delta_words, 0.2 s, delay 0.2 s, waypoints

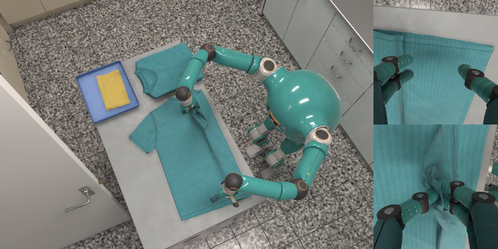R 13 1699 827, 19 98 9, 88 -21 42, 0, tips 0 -5 143, 12 8 146, -12 7 146. L 150 1632 346, -12 99 -6, -90 -13 -42, 59, tips 0 39 146, 12 -38 147, -12 -38 147. Base. Camera 1794, -1 92 40, 100 1 0

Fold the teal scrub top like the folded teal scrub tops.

R left 19 down 11 near 7 tipaway 2 tipright 3t500511495i500489495m500488495 L right 0 tipaway 0 open 1t500500500 B501500500
